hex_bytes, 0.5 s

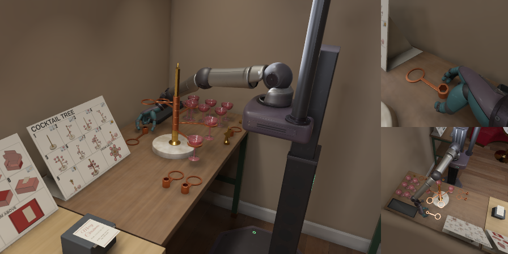R -199 747 1636, -7 82 -57, -99 0 12, 59, tips 15 10 124, 24 84 125, 7 84 125, -10 40 66, -21 39 60. Base. Camera 775, 2 41 91, 100 -6 0

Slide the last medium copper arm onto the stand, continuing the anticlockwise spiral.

8008008008008008008AD8028448007FC79B8007FF79C801800800800800800800800800800
